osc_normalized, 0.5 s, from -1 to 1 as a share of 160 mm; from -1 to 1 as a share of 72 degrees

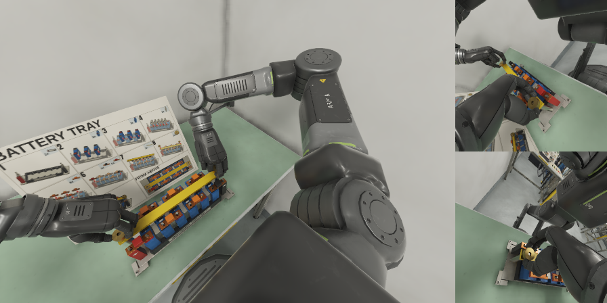R 315 -237 126, 0 0 -100, -97 24 0, 23, tips 16 28 124, 24 66 126, 6 66 126, -10 41 59, -21 40 54. L 314 58 126, 0 0 -100, 34 94 0, 23, tips 16 -27 124, 24 -65 125, 6 -65 125, -9 -40 59, -21 -40 53. Base. Head -42 45. Camera 85 -54 530, 48 -47 -74, -67 -74 4

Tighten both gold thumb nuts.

[0.000, -0.005, 0.000, 0.000, 0.000, -0.698, 0.83, -0.008, -0.001, -0.006, 0.000, 0.000, 0.000, 0.000, 0.000, 0.000, 0.001, 0.003, -0.008, -0.005, 0.012, -0.018, 0.006, -0.002, 0.002, -0.003, -0.002, -0.666, 0.83, -0.007, -0.014, -0.005, 0.001, 0.007, -0.001, 0.002, 0.008, -0.001, -0.005, -0.010, -0.011, -0.001, -0.004, -0.007, 0.000, 0.000, 0.000, 0.000, 0.000]
